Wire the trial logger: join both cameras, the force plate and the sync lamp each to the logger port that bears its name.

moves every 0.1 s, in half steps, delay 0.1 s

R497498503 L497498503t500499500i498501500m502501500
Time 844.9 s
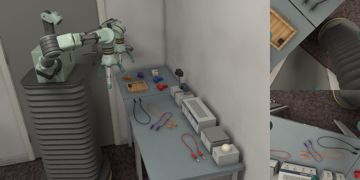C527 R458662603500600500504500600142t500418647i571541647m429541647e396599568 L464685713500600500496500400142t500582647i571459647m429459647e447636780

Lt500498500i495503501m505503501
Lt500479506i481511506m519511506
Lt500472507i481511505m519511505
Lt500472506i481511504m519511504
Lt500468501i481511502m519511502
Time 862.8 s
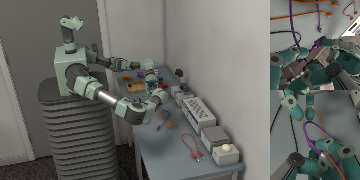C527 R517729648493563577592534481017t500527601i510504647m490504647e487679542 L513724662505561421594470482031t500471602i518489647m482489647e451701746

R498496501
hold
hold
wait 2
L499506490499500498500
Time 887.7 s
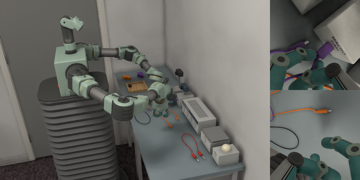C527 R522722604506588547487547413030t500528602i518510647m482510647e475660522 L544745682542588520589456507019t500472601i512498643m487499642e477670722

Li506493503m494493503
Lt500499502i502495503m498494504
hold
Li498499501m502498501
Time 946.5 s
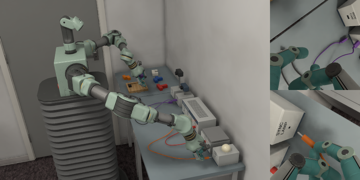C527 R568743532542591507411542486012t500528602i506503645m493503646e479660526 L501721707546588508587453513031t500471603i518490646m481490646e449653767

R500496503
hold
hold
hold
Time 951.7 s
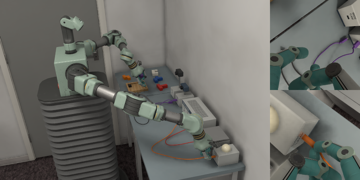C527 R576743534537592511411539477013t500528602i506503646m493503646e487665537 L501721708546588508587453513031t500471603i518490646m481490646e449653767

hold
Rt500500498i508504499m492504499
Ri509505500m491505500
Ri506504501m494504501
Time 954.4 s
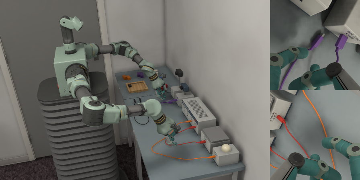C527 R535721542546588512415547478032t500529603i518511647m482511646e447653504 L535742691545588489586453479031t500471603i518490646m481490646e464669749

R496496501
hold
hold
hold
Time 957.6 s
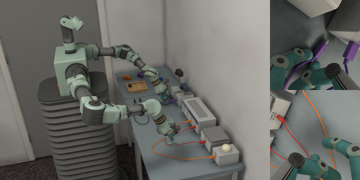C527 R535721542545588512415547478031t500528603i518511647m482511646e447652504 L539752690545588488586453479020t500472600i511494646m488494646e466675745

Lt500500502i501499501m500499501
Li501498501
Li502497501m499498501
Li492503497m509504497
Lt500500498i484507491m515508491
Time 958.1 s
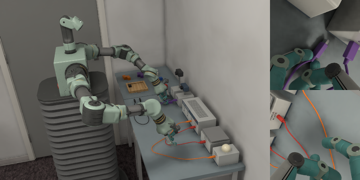C527 R535721542546588512415547478032t500529603i518511647m482511646e447652504 L539751690546588488586453479019t500472602i511494646m489494646e466675745

Li485507492m514507492
Li487504493m512503493
Li489501495m512500495
hold
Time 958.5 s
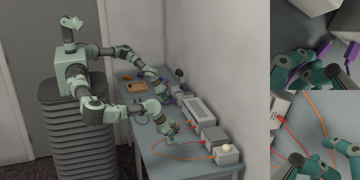C527 R535721542545588512415547478032t500529603i518511647m482511646e447652504 L539752690545588488586453479014t500472600i508498645m491499645e465675745

Lt500500501
hold
hold
hold
hold
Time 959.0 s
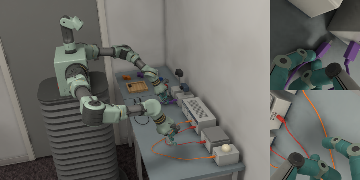C527 R535721542546588512415547478031t500528603i518511647m482511646e447652504 L539752690545588488586453479014t500472601i509498645m491498645e466675745

hold
hold
L494488502
L488474502
L482448500
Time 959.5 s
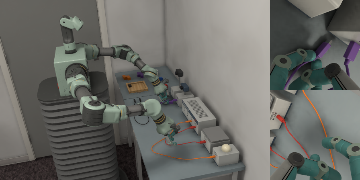C527 R535721542545588512415547478032t500529603i518511647m482511646e447652504 L538751690545588488586453479014t500472601i509498645m491498645e465674745

L475426492
L471416472502504499500
L470420449502512499500
L475444419500524500500
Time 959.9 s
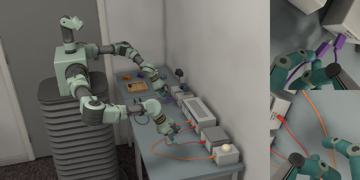C527 R535721542546588512415547478032t500529603i518511647m482511646e446652504 L535740688546588488585453478014t500472601i509498645m491498645e466666747

L480474396500536500500e534482453
L479512386501548502500
L477540393501556502500
L474558411498556501500
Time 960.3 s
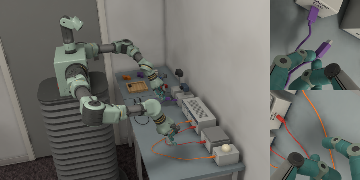C527 R535721542545588512415547478032t500529603i518511647m482511646e447653504 L532736673543588481580453463014t500472601i509498645m491498645e470664741

L475566434497550500500
L481560459499536498500
R497496503 L487550479
L495532491500508500500
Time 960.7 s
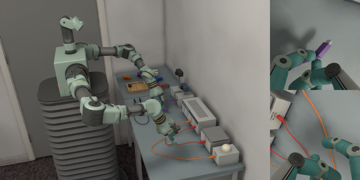C527 R535721542545588512415547478032t500529603i518511647m482511646e447653504 L528747659535588469566453441014t500472601i509498645m491498645e472671735

L496520498
L497508500
L497504503499500498500
hold
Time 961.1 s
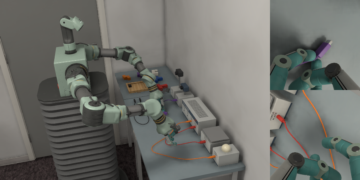C527 R535721542546588512415547478031t500528603i518511647m482511646e447653504 L527751658533589468563454438014t500472601i509498645m491498645e472674733

hold
L497496500
L497496500
hold
Li506496499m495496499
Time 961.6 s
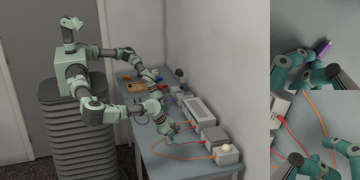C527 R535721542545588512415547478032t500529603i518511647m482511646e447653504 L527752658534588467563453438014t500472601i509498645m491498645e472675733

Lt500500501i508496499m492496499
Li508495499m492496499
Lt500500501i509495500m491496499
Li505496502m494495502
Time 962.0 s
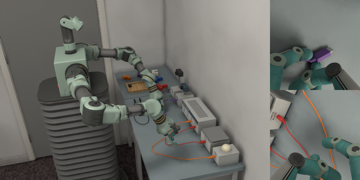C527 R535721542545588512415547478032t500529603i518511647m482511646e447653504 L527752658534588467563453438023t500472602i515494644m485495644e472675733

Lt500500498i502497502m497496502
Li499498502m500498503
Li498498502m502498502
Li498497503m502498503
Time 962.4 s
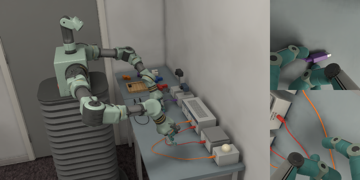C527 R535721542546588512415547478032t500529603i518511647m482511646e447653504 L527751658534588467563453438031t500472601i519491645m481491645e472675733

Li498496503m503497503
Lt500500501m502496502
Lt500500502i499495501
Li500495499m500495498
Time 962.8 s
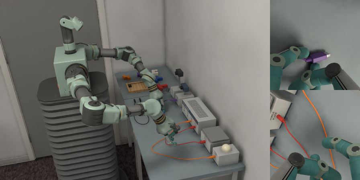C527 R535721542546588512415547478032t500529603i518511647m482511646e447653504 L527751658534588467563453438029t500472600i517490648m483490648e472674733

hold
hold
Li503501499m496502500
Li504502500m494504501
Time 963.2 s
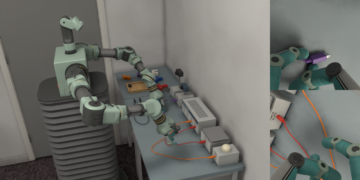C527 R535721542545588512415547478031t500528603i518511647m482511646e447653504 L528751658534588467563453438029t500472602i517489646m484488646e472675733

R497496505500498500500 L494498502i506502500m492505502
R497498518500492500500 L491484508m493503502
R497502539500482500500 L486466517i503499501m496500502
R496506572500466500500e536490517 L474440538500498500500i498498501m502497500
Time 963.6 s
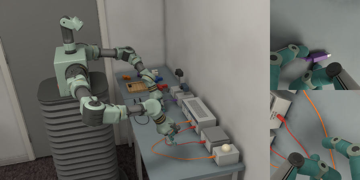C527 R535721543545588512415547477032t500529603i518511647m482511646e447653504 L527751658534588467563453438034t500472602i522491646m477493647e472674734

R494510605500452500500e550484525 L462422564500494500500m505496499
R492512630500440500500e568482534 L453412590500492500500i496499500m505497499
R494516644500434500500e583486545 L446416609500488500500
R494516650500432500500e591492554 L445418620501488502500m502500500
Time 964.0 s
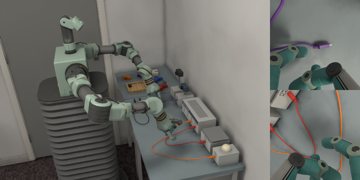C527 R534724561539588525425547452031t500528603i518511647m482511646e457650509 L521738670535588469565453441032t500472602i519489647m480489647e465664749

R495518651502430499500e592492561 L443420625500486503500
R494516650502430499500 L443420625500486503500
R494518650502430499500 L440422624498486501500e399444588
R493514653500430500500 L443418625500486500500e394444580
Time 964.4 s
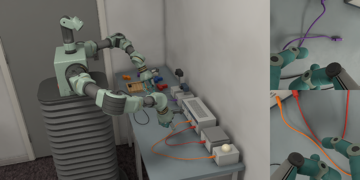C527 R533728587526588539451547426032t500529603i518511647m482511646e473649520 L512725691537588472570453446031t500472602i518489647m482490647e449654766

R493516653500430500500 L443420625501486502500
R493520653500430500500 L445424620501488502500
R493518653502430499500 L448430612501488502500
R493518653502430499500 L459442588500490500500
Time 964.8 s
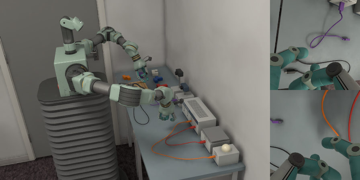C527 R533731610510589545480546414031t500529603i518511647m482511646e486650533 L504713710539588475574453451031t500472602i518489647m482490647e434648776

R494518650500432500500 L469458563
R495524636500438500500 L483476533
R496530616502446499500
R495534580502462499500
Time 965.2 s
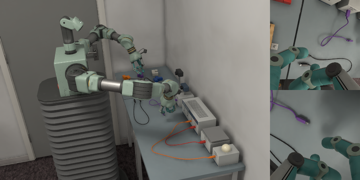C527 R532734636491589546516546413032t500529603i518511647m482511646e498655556 L498705723541588476576453455031t500472602i518489647m482490647e421645782

R496532548502478499500
R498520520502490499500 L497496497
R497508505
hold
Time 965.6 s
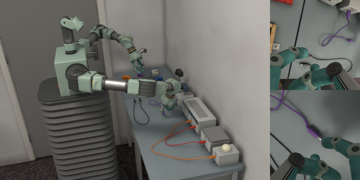C527 R531740648483588544531547417032t500529603i518511647m482511646e502661569 L498705723540588476576453455031t500472602i518489647m482490647e420645782

R497498497500500500500
hold
R499498498
hold
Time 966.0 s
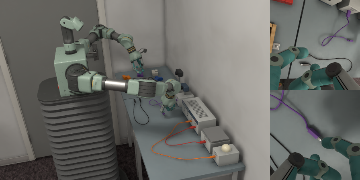C527 R531740648483588544532547418031t500528603i518511647m482511646e502661569 L498705723540588476576453455031t500472602i518489647m482490647e420645782

hold
R498498494 L498498494
hold
hold
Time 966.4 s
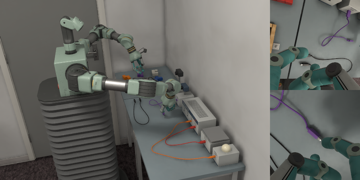C527 R531740647483588544532547418032t500529603i518511647m482511646e502661569 L498705723540588476576453455030t500472602i518489647m482490647e420645782

hold
hold
hold
hold
R493508511500502500500
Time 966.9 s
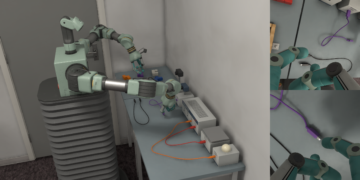C527 R531741647483588544532547418032t500529603i518511647m482511646e502661569 L498705723540588476576453455031t500472602i518489647m482490647e420645782

R488522526500504500500 L499496498500498500500
R484538540500508500500
R485544544500508500500
R488540532
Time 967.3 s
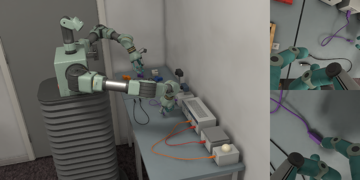C527 R530745652484588544529547417031t500528603i518511647m482511646e502664571 L498705723540588476576453455031t500472602i518489647m482490647e421645782

R491530518
R497516503
hold
hold
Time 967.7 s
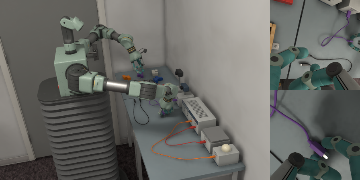C527 R529750655485588544528547416032t500529603i518511647m482511646e503668575 L498705723540588476576453455030t500472602i518489647m482490647e421645782

hold
hold
Ri495497501m505497501
hold
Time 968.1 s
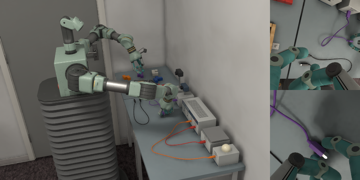C527 R529750655485588544528547416031t500528603i518511647m482511646e503668575 L498705723540588476576453455031t500472602i518489647m482490647e421645782

hold
Ri493496499m506496499
Ri492496498m507496498
Ri492496497m507496498
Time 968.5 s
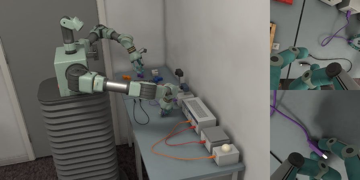C527 R529750655485588544528547416020t500529603i511506647m488506647e503668575 L498705723540588476576453455030t500472602i518489647m482490647e421645782

Ri491495496m508496497
Ri491496496m508497497
Rm508499497
Ri492499496
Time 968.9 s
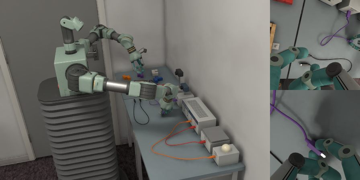C527 R529750655485588544528547416018t500528603i510503647m489503647e503668575 L498705723540588476576453455031t500472602i518489647m482490647e421645782

Rt500500498
Rt500499498
hold
hold
R496484498 L503500482495500504500
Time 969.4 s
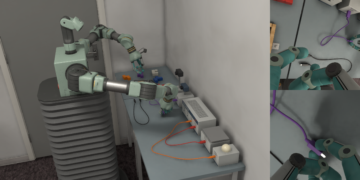C527 R529750655485588544528547416017t500528601i510503646m489504647e503668575 L498705723540588476576453455031t500472602i518489647m482490647e421645782

R495468497502498496500 L507506462488500508500
R492450494505490488500e500464479 L514514430478500514500
R487444488509480479500e498458467 L522520402469500519500
R479446481515468469500 L529526380463498524500
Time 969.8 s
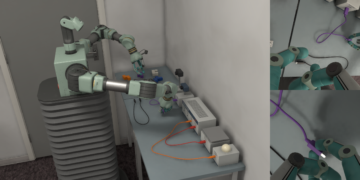C527 R528745655487588545532547418017t500527601i510503646m489504647e503663572 L499706716535588469579454459031t500472602i518489647m482490647e428647779

R472456476519458460500 L532530368460498527500
R469462473526454457500 L532532362455498528500
R469464473530452456500 L533532359454498526500e588564440
R470466471535450457500 L531532361454496526500e583568437
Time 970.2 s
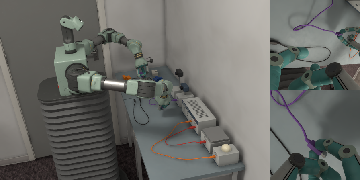C527 R524738652495584554561545435017t500527601i510503646m489504647e499660559 L505712693522583448586459471031t500472602i518489647m482490647e444655771

R471466472537450460500 L531534361455496525500
R471472472538452465500 L527542369461496522500
R476470475538456468500 L525540381469498519500
R480474480532464476500 L517536409478498511500
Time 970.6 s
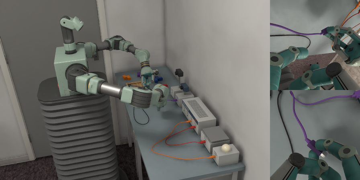C527 R520733648496574567583540461017t500527601i510503646m489504647e494665548 L510717672512572431592466481030t500472602i518489647m482490647e453665762

R486482486524474482500 L511530438
R489488493 L504518468
R493494498507492496500
L497500497500500500500
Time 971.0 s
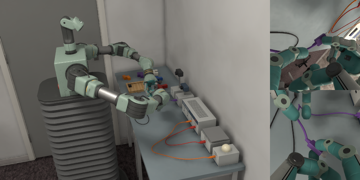C527 R518729645492563577593533483017t500527601i510503646m489504647e489672541 L513723658509565425594469485031t500472602i518489647m482490647e460673753

L496498501
hold
hold
hold
hold
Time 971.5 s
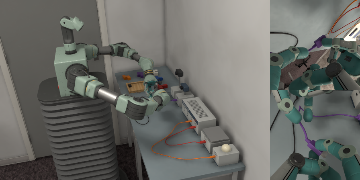C527 R518729645491562578593533484017t500527601i510503646m489504647e489672541 L512723658509565425594469485031t500472602i518489647m482490647e460673753

L497498503
hold
hold
hold
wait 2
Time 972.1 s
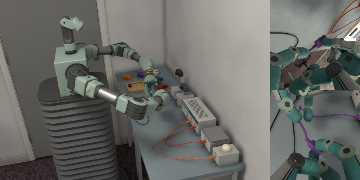C527 R518729645491562578593533484017t500527601i510503646m489504647e489672541 L512723658509565425594469485031t500472602i518489647m482490647e459673754

hold
L498504491503498497500
L499512480506496492500
L501524465511494488500
L503530458512494487500
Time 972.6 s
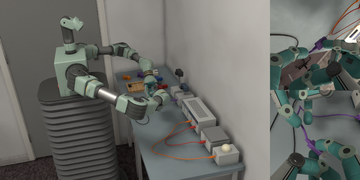C527 R518729645491562578593533484017t500527601i510503646m489504647e489672541 L513725657512567426593467485030t500472602i518489647m482490647e460673753

L503526463
L501518476
L498508488
hold
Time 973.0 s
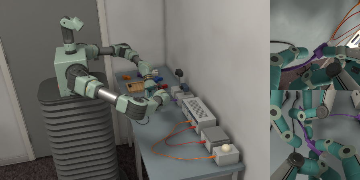C527 R518729645491562578593533484017t500527601i510503646m489504647e489672541 L514730651516569430592464486031t500472602i518489647m482490647e464673748

L497498500
hold
hold
hold
Li489507497m512507497
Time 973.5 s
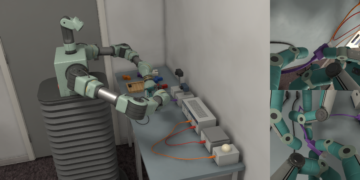C527 R518729645491562578593533484017t500527601i510503646m489504647e489672541 L514730651517569430592464486031t500472602i518489647m482490647e464673748

Li488507496m513507496
Li488507496m513507495
Li488507495m511506495
Li487506495m514507493
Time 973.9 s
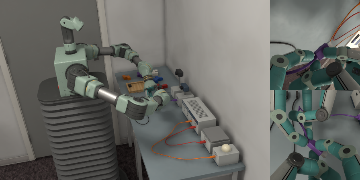C527 R518729645491562578593533484017t500527601i510504646m489504647e489672541 L514730651516569430592464486015t500472602i509496644m491496644e464673748

hold
Lt500500499m514504492
Lt500500498i488502494m514503492
hold
hold
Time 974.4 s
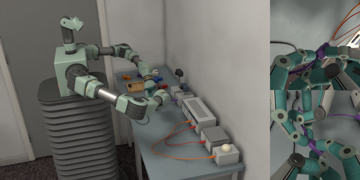C527 R518729645491562578593533484017t500527601i510504647m489505647e489672541 L514730651516569430592464486014t500472601i509498645m492498645e464673748

hold
Rt500500499i505503500m495503500
hold
hold
Rt500501501i505502499m494503500
